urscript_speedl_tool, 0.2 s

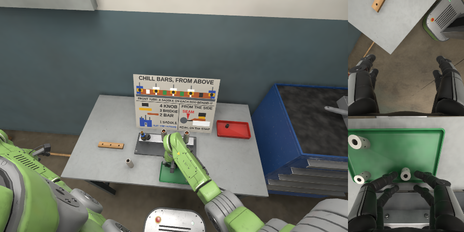R 0 871 294, 0 100 0, -100 0 8, 34, tips 18 -25 147, 18 25 147, -18 25 147, -18 -25 147. L -499 637 181, 0 100 0, 58 0 -82, 126, tips 18 74 147, 18 -74 146, -18 -74 147, -18 74 147. Base. Head 5 55. Camera 1656, 0 82 57, 100 0 0

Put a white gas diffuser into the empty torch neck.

speedl(in_tool([-0.003, 0.000, 0.005, 0.00, 0.00, 0.00]), a=5) # right
rq_move(187) # right
set_thumb([0.000, 0.000, 0.000]) # right
set_index([0.000, 0.000, 0.000]) # right
set_middle([0.000, 0.000, 0.000]) # right
set_ring([0.000, 0.000, 0.000]) # right
speedl(in_tool([0.000, 0.000, 0.000, 0.00, 0.00, 0.00]), a=5) # left
rq_move(0) # left
set_thumb([0.000, 0.000, 0.000]) # left
set_index([0.000, 0.000, 0.000]) # left
set_middle([0.000, 0.000, 0.000]) # left
set_ring([0.000, 0.000, 0.000]) # left
set_base([0.000, 0.000, 0.00])
set_head([0.00, 0.00])
